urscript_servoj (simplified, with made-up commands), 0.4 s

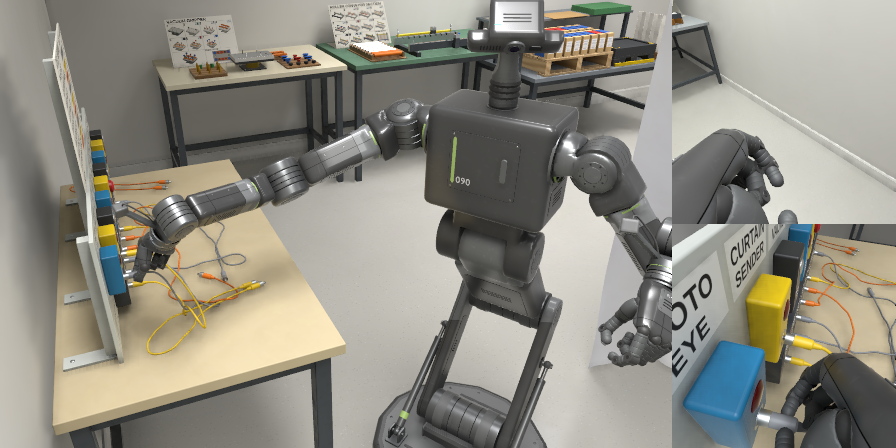R joints 66 35 -41 46 12 -95 133, 608 -552 164, 46 -20 -86, -60 -79 -14, 1, tips 15 35 106, 18 57 108, 7 45 63, -10 43 56, -22 42 51. L joints -2 38 35 137 55 -93 52, 363 356 236, 29 -48 -83, -86 -50 -1, 12, tips 17 -28 106, 18 -67 108, 6 -43 74, -10 -40 66, -21 -39 60. Torso joints 329. Base. Camera 1200 443 880, -70 -52 -48, -59 81 -2
right: servoj([1.1584, 0.6149, -0.7127, 0.7970, 0.2162, -1.6597, 2.3217])
right: rq_move(251)
right: set_thumb([0.015, 0.035, 0.106])
right: set_index([0.018, 0.057, 0.108])
right: set_middle([0.007, 0.045, 0.063])
right: set_ring([-0.010, 0.043, 0.056])
right: set_little([-0.022, 0.042, 0.051])
left: servoj([-0.0430, 0.6624, 0.6157, 2.3869, 0.9527, -1.6165, 0.9083])
left: rq_move(224)
left: set_thumb([0.017, -0.028, 0.106])
left: set_index([0.018, -0.067, 0.108])
left: set_middle([0.006, -0.043, 0.074])
left: set_ring([-0.010, -0.040, 0.066])
left: set_little([-0.021, -0.039, 0.060])
set_torso([0.329])
set_base([0.000, 0.000, 0.0000])

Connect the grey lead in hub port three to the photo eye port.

right: servoj([1.1346, 0.6324, -0.7041, 0.8538, 0.2218, -1.6839, 2.3303])
right: rq_move(255)
right: set_thumb([0.018, 0.043, 0.102])
right: set_index([0.020, 0.048, 0.103])
right: set_ring([-0.011, 0.044, 0.055])
right: set_little([-0.021, 0.041, 0.051])
left: rq_move(223)
left: set_index([0.018, -0.066, 0.108])
left: set_middle([0.006, -0.043, 0.073])
set_base([0.000, 0.000, -0.0002])
